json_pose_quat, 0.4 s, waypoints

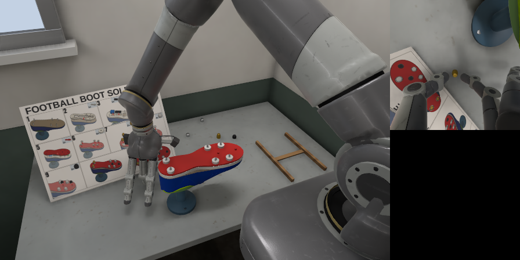R 550 258 36, 0 0 -100, -86 50 0, 25, tips 0 -25 176, 30 122 159, 0 23 178, -30 125 157. Base. Camera -78 331 656, 76 -28 -59, -36 -93 -2
{"arm": {"position": [0.550, 0.258, 0.036], "rotation": [0.001, 0.499, -0.867, 0.000], "gripper": 0.025, "thumb": [0.000, -0.025, 0.176], "index": [0.030, 0.122, 0.159], "middle": [0.000, 0.023, 0.178], "ring": [-0.030, 0.125, 0.157]}, "base": [0.000, 0.000, 0.000]}

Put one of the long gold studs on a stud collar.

{"arm": {"position": [0.550, 0.258, 0.027], "rotation": [0.000, 0.499, -0.867, 0.000], "index": [0.030, 0.126, 0.156]}}
